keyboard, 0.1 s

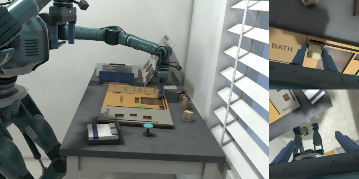R -236 164 991, 0 100 0, -24 0 -97, 110. L 159 444 1359, 0 100 0, -1 0 -100, 42. Base. Camera 487, 2 31 95, 100 -7 0

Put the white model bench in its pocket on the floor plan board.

L> r8
